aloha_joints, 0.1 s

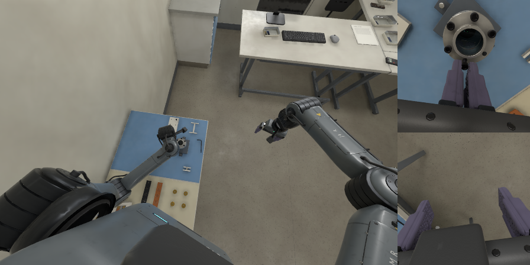R joints 84 21 -111 62 -67 6 134, 587 -195 232, 0 0 -100, 0 -100 0, 94. L joints -12 11 -19 108 67 -97 94, 317 257 121, 0 -1 -100, -65 -76 1, 9. Torso joints 648. Base. Camera 207 25 933, 29 16 -94, 47 -88 0
[-0.218, 0.194, -0.329, 1.890, 1.169, -1.696, 1.633, 0.10, 1.469, 0.362, -1.938, 1.086, -1.169, 0.099, 2.333, 1.00, 0.648, 0.000, 0.000, 0.000]

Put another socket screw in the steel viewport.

[-0.220, 0.156, -0.298, 1.865, 1.165, -1.665, 1.595, 0.00, 1.469, 0.362, -1.938, 1.087, -1.169, 0.099, 2.334, 1.00, 0.648, 0.000, 0.000, 0.000]
